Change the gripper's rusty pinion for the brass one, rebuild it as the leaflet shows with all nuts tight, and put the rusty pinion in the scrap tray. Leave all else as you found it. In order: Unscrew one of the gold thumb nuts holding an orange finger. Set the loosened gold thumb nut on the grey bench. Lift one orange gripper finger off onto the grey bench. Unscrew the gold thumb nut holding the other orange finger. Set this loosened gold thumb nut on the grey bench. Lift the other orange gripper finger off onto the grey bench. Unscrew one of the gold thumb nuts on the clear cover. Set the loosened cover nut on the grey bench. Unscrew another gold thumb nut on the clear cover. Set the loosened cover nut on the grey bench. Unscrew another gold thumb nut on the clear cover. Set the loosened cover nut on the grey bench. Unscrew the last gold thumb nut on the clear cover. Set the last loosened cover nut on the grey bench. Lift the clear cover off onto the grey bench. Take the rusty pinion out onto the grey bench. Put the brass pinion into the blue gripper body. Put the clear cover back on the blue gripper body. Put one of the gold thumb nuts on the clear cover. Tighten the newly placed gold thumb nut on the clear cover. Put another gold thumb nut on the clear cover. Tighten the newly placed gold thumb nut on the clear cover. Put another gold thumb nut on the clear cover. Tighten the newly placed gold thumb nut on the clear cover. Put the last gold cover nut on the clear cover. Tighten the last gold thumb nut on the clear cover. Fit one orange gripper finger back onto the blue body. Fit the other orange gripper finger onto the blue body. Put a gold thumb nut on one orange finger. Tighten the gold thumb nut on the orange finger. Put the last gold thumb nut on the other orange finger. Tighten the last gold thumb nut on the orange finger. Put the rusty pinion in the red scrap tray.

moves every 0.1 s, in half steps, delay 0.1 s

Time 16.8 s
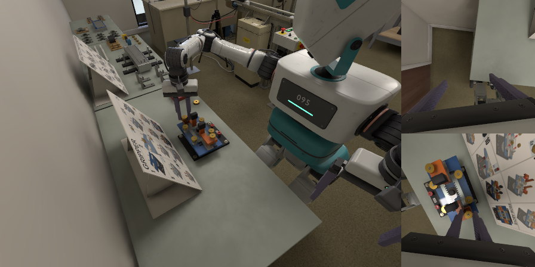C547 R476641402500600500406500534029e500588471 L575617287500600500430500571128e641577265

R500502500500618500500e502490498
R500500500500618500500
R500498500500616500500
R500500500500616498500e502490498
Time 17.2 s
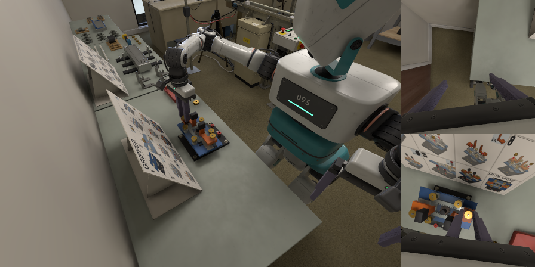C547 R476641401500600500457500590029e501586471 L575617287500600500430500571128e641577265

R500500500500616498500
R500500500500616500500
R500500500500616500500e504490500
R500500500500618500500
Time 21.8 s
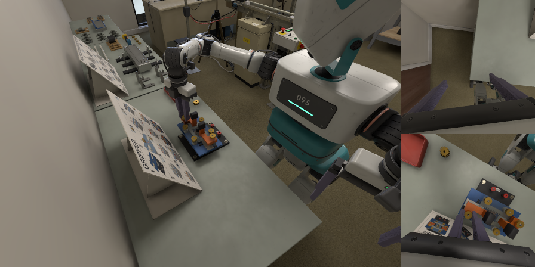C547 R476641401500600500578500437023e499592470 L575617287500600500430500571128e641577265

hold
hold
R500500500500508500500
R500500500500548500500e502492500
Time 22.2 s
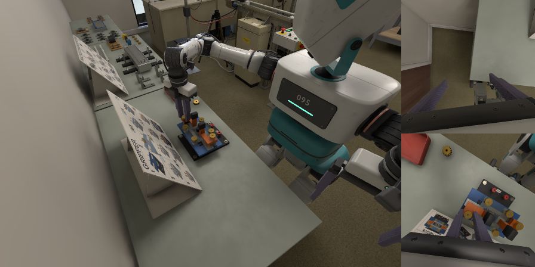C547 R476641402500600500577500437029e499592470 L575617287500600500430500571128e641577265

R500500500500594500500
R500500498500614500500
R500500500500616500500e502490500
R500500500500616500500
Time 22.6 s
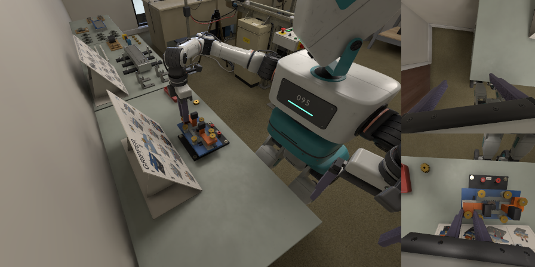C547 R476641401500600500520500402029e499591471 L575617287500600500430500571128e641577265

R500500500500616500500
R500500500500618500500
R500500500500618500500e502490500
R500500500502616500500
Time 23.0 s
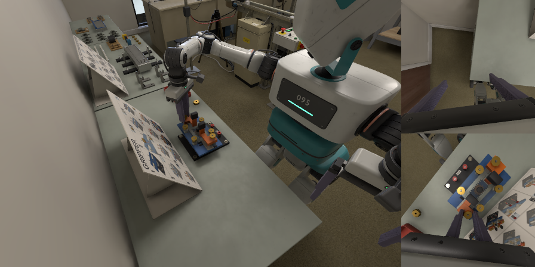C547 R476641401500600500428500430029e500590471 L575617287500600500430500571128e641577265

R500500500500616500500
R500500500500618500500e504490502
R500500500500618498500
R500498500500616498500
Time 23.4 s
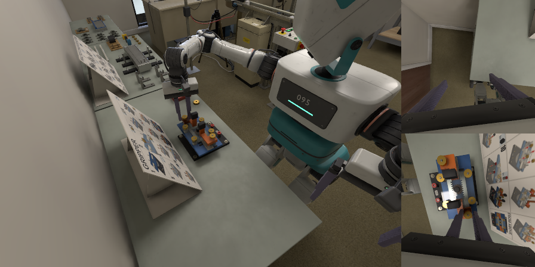C547 R476641401500600500400500501029e500588471 L575617287500600500430500571128e641577265

R500500500500616500500
R500500500500616500500e504490502
R500500500500618500500
R500500500500618500500
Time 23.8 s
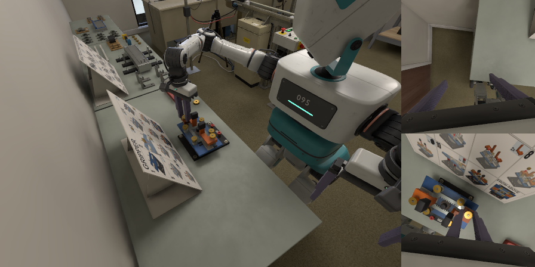C547 R475641401500600500437500578029e501586471 L575617287500600500430500571128e641577265

R500500500500616500500e502490498
R500500500500616500500
R500500500500616500500
R500500500500618498500e504490502
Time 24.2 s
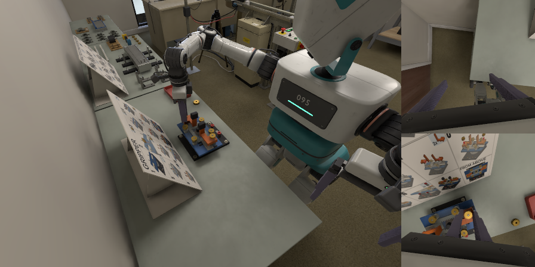C547 R476641401500600500520500598029e501585471 L575617287500600500430500571128e641577265

R500500500498618500500
R500500500500616500500
R500500500500608500500e504490500
R500500500500568500500
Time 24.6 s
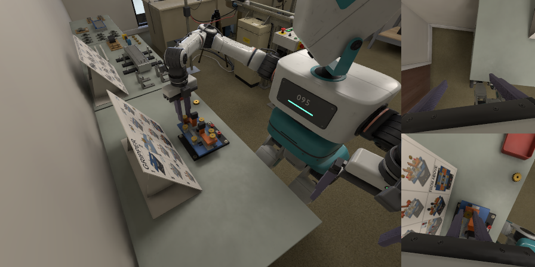C547 R475641401500600500588500547029e502583471 L575617287500600500430500571128e641577265

R502500500500524500500
R500500500
hold
R500500500500500500471
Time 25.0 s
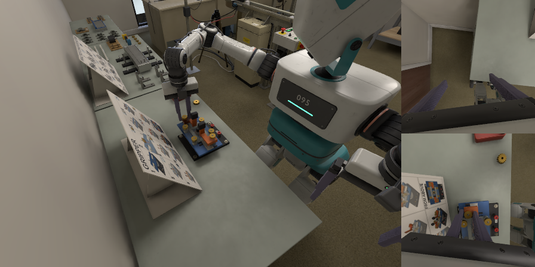C547 R476641401500600500596500528029e502582471 L575617287500600500430500571128e641577265

hold
hold
hold
R500500500500492500500
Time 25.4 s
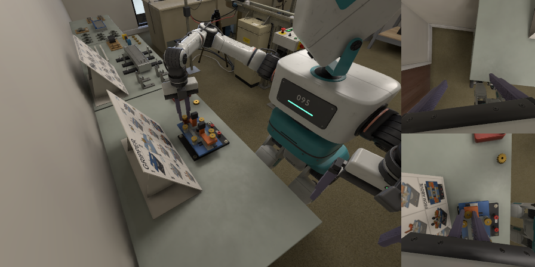C547 R476641401500600500596500528023e502582471 L575617287500600500430500571128e641577265

R500500500500454500500
R500500500500414500500
R500500500500396500500e498506502
R500500500500392500500
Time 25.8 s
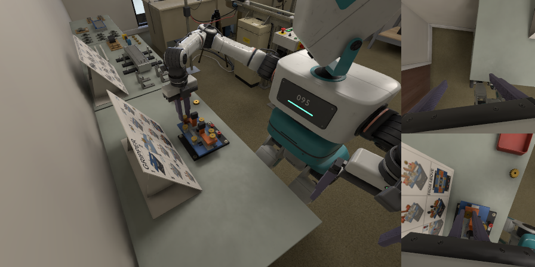C547 R476641401500600500560500580023e502584471 L575617287500600500430500571128e641577265

R500500500500392500500
R500500500500392500500e498506500
R500500500498392500500
R500500500498392500500
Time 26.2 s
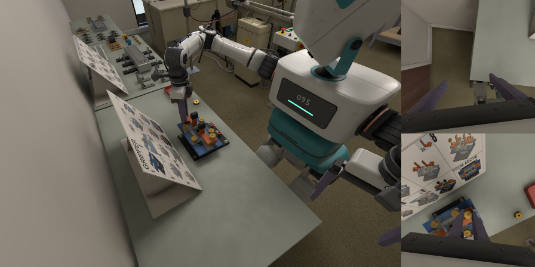C547 R476641402500600500493500600023e501585471 L575617287500600500430500571128e641577265

R500500500500392500500e498506498
R500500498500392500500
R500500500500392500500
R500500500500392500500e498506500
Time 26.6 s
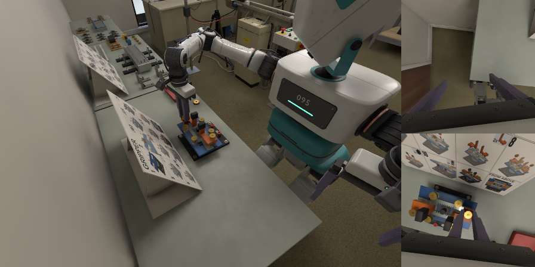C547 R476641401500600500422500563023e500587471 L575617287500600500430500571128e641577265

R500500500500392500500
R500500500500392500500
R500500500500392500500e500504502
R500500500500392500500
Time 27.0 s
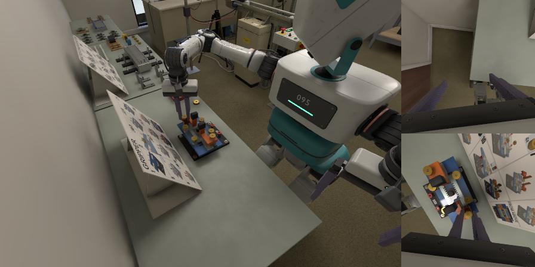C547 R476641401500600500401500486023e500588471 L575617287500600500430500571128e641577265

R500500500500392500500
R500500500500392498500e500504502
R500500500500392500500
R500500500500392500500
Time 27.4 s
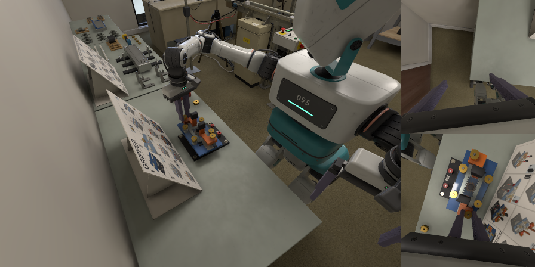C547 R475641401500600500442500418023e500589471 L575617287500600500430500571128e641577265

R500500500500392500500
R500500500500392500500e498504498
R500500500500392500500
R500500500500392500500
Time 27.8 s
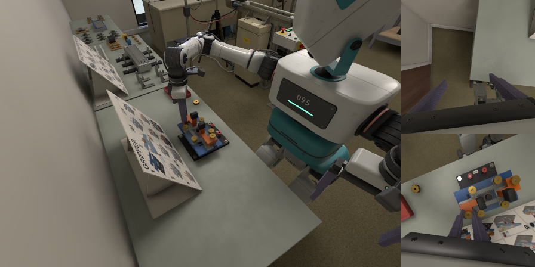C547 R475641401500600500520500402023e499591471 L575617287500600500430500571128e641577265

R500500500500392500500e500502500
R500500500500400500510
R500500500500436500506
hold
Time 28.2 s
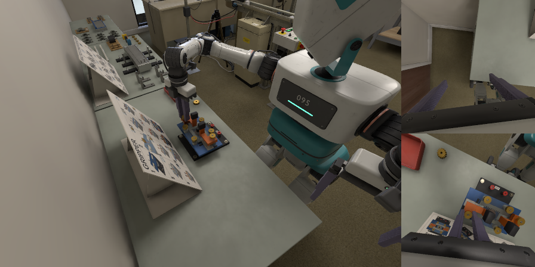C547 R475641401500600500577500437023e499592470 L575617287500600500430500571128e641577265

hold
R500500500500508500500
R500500500500550500500
R500500500500594500500e502492502
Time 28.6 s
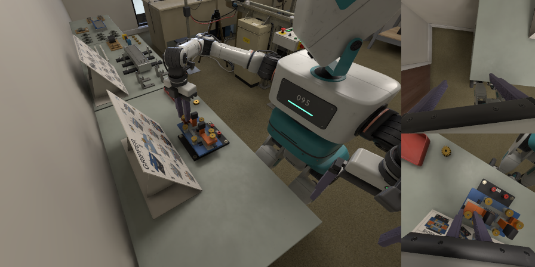C547 R475641401500600500567500426029e499592470 L575617287500600500430500571128e641577265

R500500500500614500500
R500500500500616500500
R500500500500616500500e502492500
R500500500500618500500
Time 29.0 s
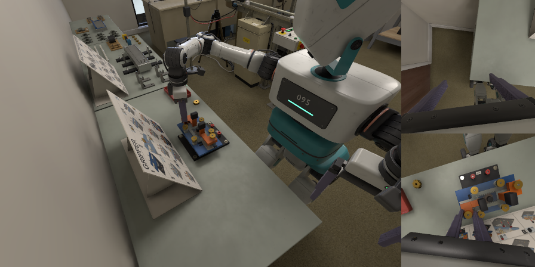C547 R475641401500600500487500401029e499590471 L575617287500600500430500571128e641577265

R500500500500618500500
R500500500500618500500e502492500
R500500500500616500500
R500498500500616500500
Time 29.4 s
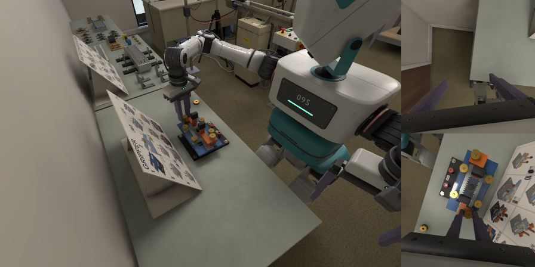C547 R475641401500600500415500448029e500589471 L575617287500600500430500571128e641577265

R500500500500618498500e502490498
R500500500500618498500
R500500500500616500500
R500500500500616500500e502492500
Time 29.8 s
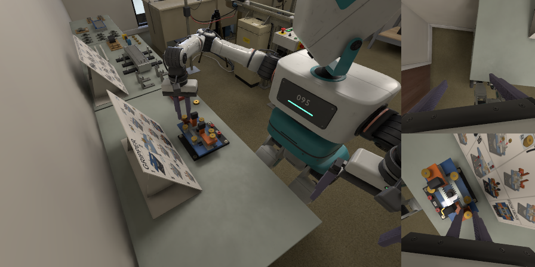C547 R475641401500600500406500533029e500588471 L575617287500600500430500571128e641577265

R500500500500616500500
R500500500500618500500
R500502500500618498500e504490502
R500500500500616498500
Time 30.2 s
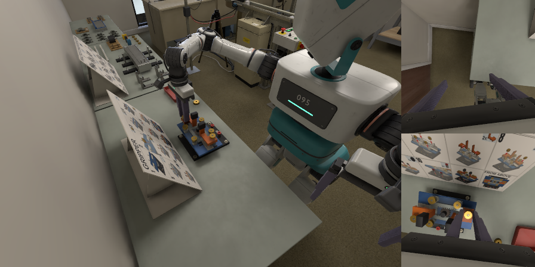C547 R475641401500600500466500594029e501586471 L575617287500600500430500571128e641577265

R500498500500616500500
R500500500500618500500e504488500
R500500500500618500500
R500500500500616500500
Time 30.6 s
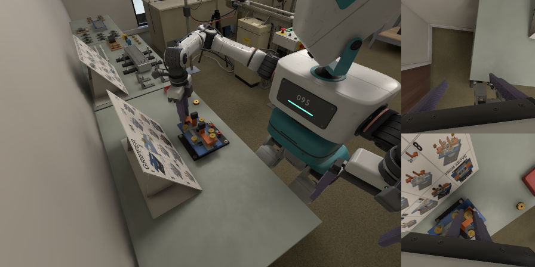C547 R475641401500600500552500586029e502584471 L575617287500600500430500571128e641577265

R500500500500616500500
R500500500500610500500e504490502
R502500500500568500500
hold
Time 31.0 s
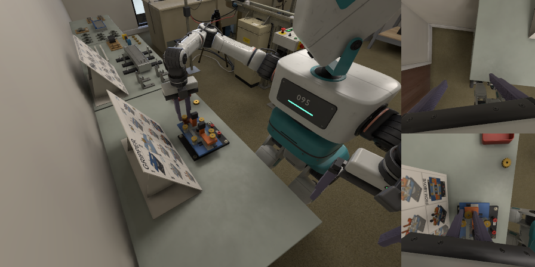C547 R476641401500600500596500529029e502582471 L575617287500600500430500571128e641577265

R500500500500504500500
hold
hold
R500500500500498500471
hold
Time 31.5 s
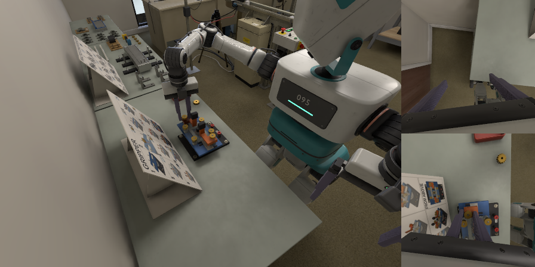C547 R476641401500600500596500527029e502582471 L575617287500600500430500571128e641577265

hold
hold
hold
hold
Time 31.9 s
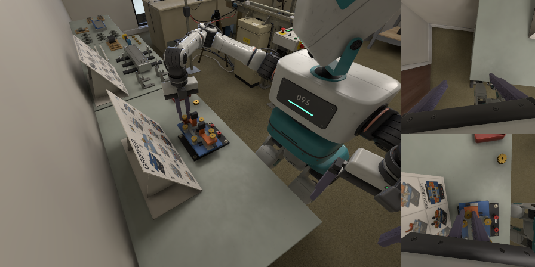C547 R476641401500600500596500528022e502582471 L575617287500600500430500571128e641577265

R500500500500492500500
R500500500500454500500
R500500500500414500500
R500500500500396500500e500506504
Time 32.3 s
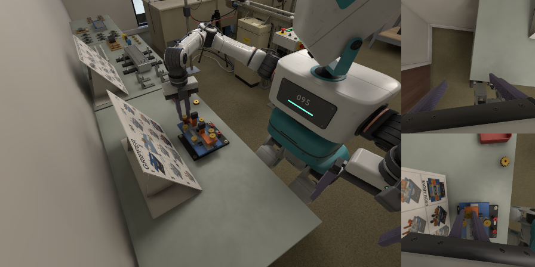C547 R476641401500600500581500558022e502583471 L575617287500600500430500571128e641577265

R500500500500394500500
R500500500500392500500
R500500500500392498500
R500500500500392500500e498504498
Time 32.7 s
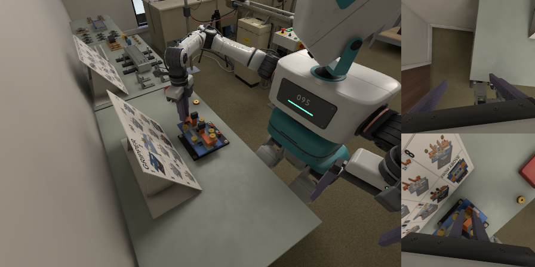C547 R476641401500600500523500597022e501585471 L575617287500600500430500571128e641577265

R500500500500392500500
R500500500500392500500
R500500500500392500500e498506500
R500500500500392500500
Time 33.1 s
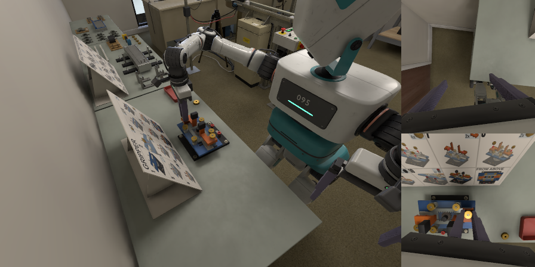C547 R476641401500600500437500577021e501587471 L575617287500600500430500571128e641577265

R500500500500392500500
R500500500500392500500e500504502
R500500500500392500500
R500500500500392500500
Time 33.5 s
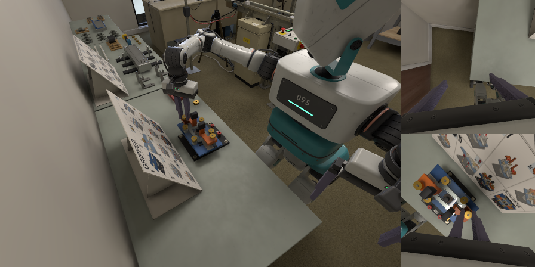C547 R475641401500600500401500517021e500588471 L575617287500600500430500571128e641577265

R500500500500392500500
R500500500500392500500e500500500
R500500500500392500500
R500500500500392500500
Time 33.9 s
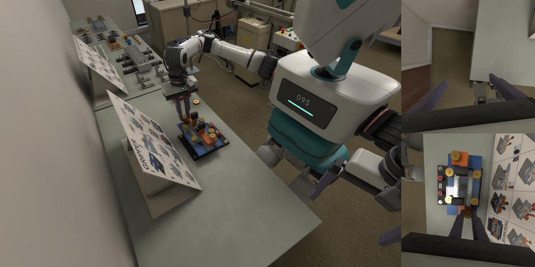C547 R475641401500600500420500440021e500589471 L575617287500600500430500571128e641577265

R500500500500392500500
R500500500500392500500e500504502
R500500500500392500500
R500500500500392500500
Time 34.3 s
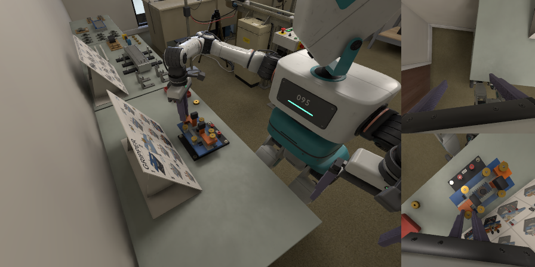C547 R475641401500600500500500400021e499590470 L575617287500600500430500571128e641577265

R500500500500392500500
R500500500500392500500e500500500
R500500500500400500510
R500500500500438500507
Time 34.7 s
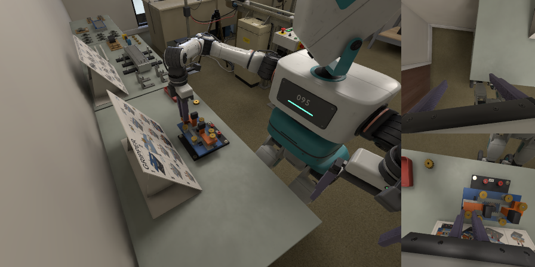C547 R475641401500600500565500424021e499591470 L575617287500600500430500571128e641577265

R500500500500478500500
hold
hold
hold
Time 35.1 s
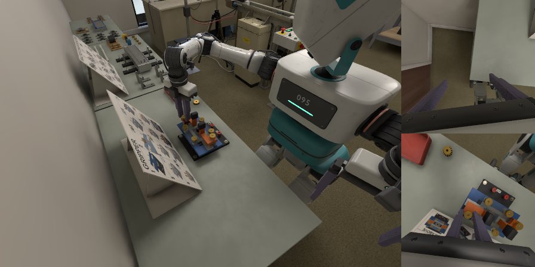C547 R475641401500600500578500437028e499592470 L575617287500600500430500571128e641577265

R500500500500508500500
R500500500500548500500
R500500500500594500500
R500500500500614500500e502494502
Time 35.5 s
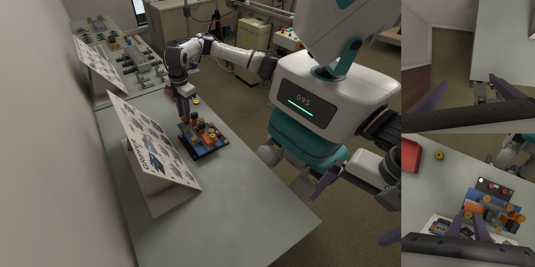C547 R475641401500600500551500414028e499592470 L575617287500600500430500571128e641577265

R500500500500616500500
R500500500500616500500e504490504
R500500500500618500500
R500500500500618500500
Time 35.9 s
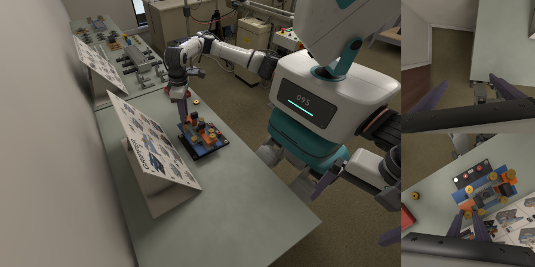C547 R475641401500600500465500406028e500590471 L575617287500600500430500571128e641577265

R500500500500616500500e502492500
R500500500500616500500
R500500500500616500500
R500500500500616500500e502492500
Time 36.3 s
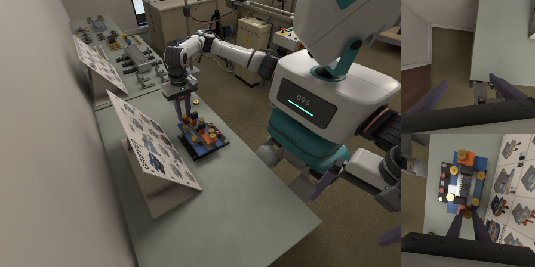C547 R475641401500600500405500467028e500589471 L575617287500600500430500571128e641577265

R500500500500618500500
R502500500500618500500
R502500500500616498500e502490498
R500500500500616498500
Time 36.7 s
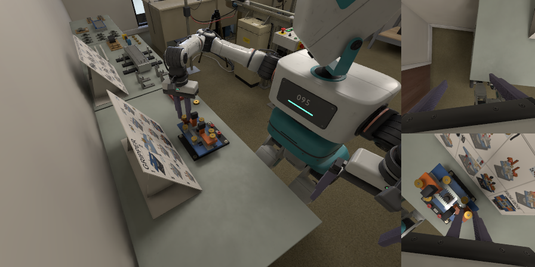C547 R476641401500600500415500553028e500587471 L575617287500600500430500571128e641577265

R498498500500618500500
R500500500500618500500e504490502
R500500500500616500500
R500500500500616500500
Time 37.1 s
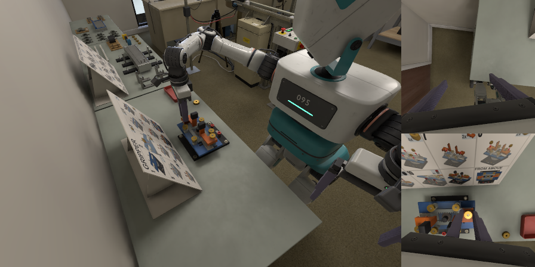C547 R476641401500600500487500599028e501585471 L575617287500600500430500571128e641577265

R500500500500616500500e504490502
R500500500500616500500
R500500500500618500500
R500500500500618500500e504490502
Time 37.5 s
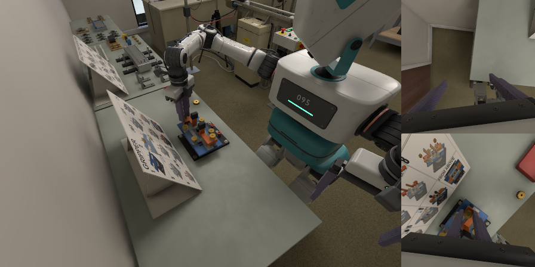C547 R476641401500600500569500572028e501584471 L575617287500600500430500571128e641577265

R500500500500608500500
R500500500500568500500
hold
hold
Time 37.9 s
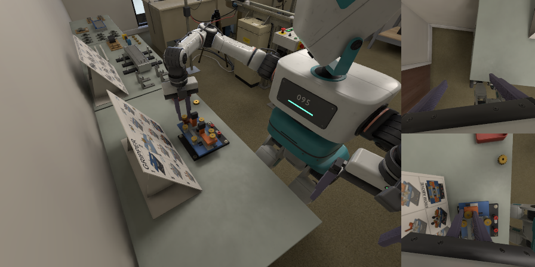C547 R475641401500600500596500528028e502582471 L575617287500600500430500571128e641577265

hold
R500500500500500500472
hold
hold
hold
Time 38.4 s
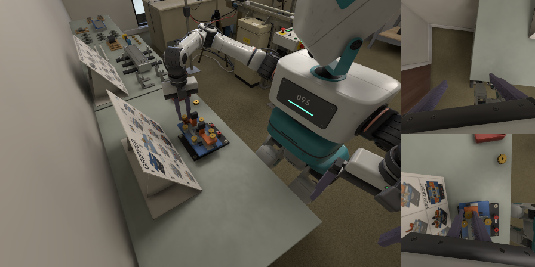C547 R475641401500600500596500528022e502582471 L575617287500600500430500571128e641577265

hold
hold
R500500500500474500500
R500500500500430500500
R500500500500400500500e500504502
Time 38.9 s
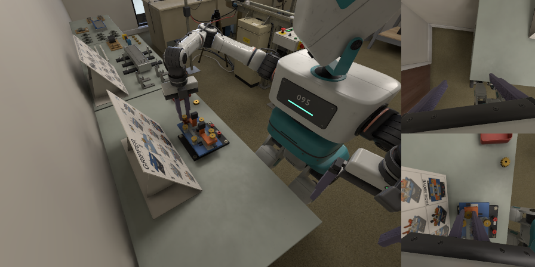C547 R475641401500600500586500551022e502583471 L575617287500600500430500571128e641577265

R502500500500392500500
R502500500500390500500
R500500500500388498500
R500500500500388500500e498504498
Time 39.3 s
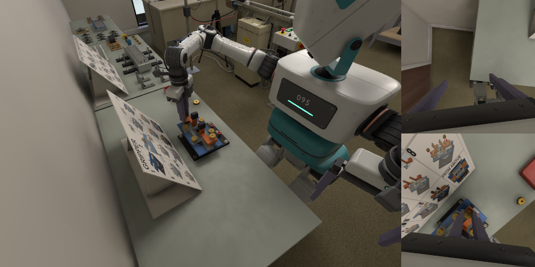C547 R476641401500600500520500598022e501585471 L575617287500600500430500571128e641577265

R500500500500390500500
R500500500500390500500
R500500500500388500500e498506500
R500500500500388500500
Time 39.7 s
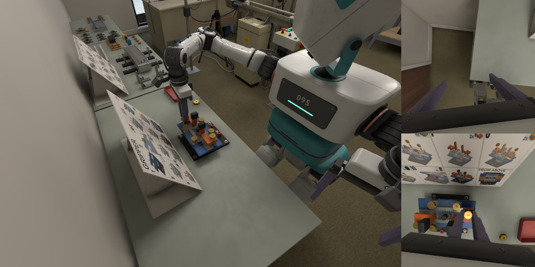C547 R476641401500600500441500580022e501586471 L575617287500600500430500571128e641577265

R500500500500390500500
R500500500500390500500e498504498
R500500500500390500500
R500500500500388500500
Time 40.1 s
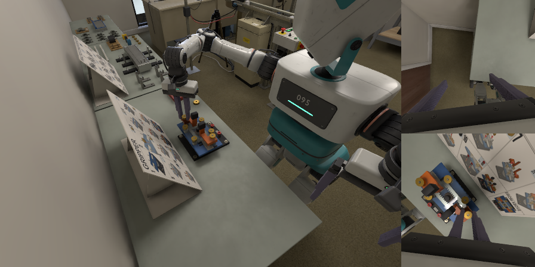C547 R476641401500600500400500510022e500588471 L575617287500600500430500571128e641577265

R500500500500388500500e498506500
R500500500500390500500
R500500500498390500500
R500500500498390500500e500504502
